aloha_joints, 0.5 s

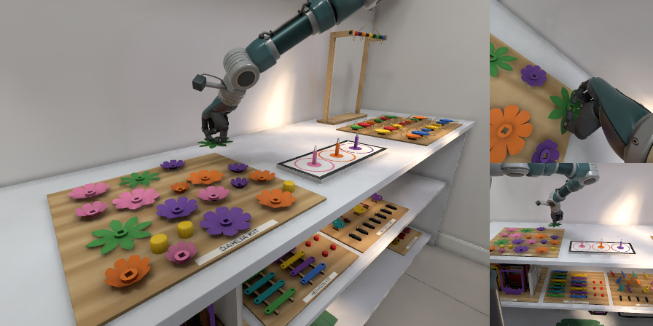R joints 73 64 -107 92 36 -40 77, 564 -355 67, 0 0 -100, 96 -26 0, 8, tips 17 31 107, 18 61 108, 6 45 63, -10 43 56, -22 42 51. Torso joints 770. Base. Camera 100 158 261, 54 -77 -35, -82 -57 -2
[1.268, 1.118, -1.861, 1.599, 0.636, -0.693, 1.337, 0.08, 0.017, 0.031, 0.107, 0.018, 0.061, 0.108, 0.006, 0.045, 0.063, -0.010, 0.043, 0.056, -0.022, 0.042, 0.051, 0.770, 0.000, 0.000, 0.000]

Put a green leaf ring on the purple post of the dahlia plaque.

[1.266, 1.139, -1.861, 1.611, 0.634, -0.685, 1.331, 0.00, 0.017, 0.035, 0.104, 0.019, 0.056, 0.106, 0.006, 0.045, 0.064, -0.010, 0.044, 0.055, -0.021, 0.042, 0.051, 0.770, 0.000, 0.000, 0.000]
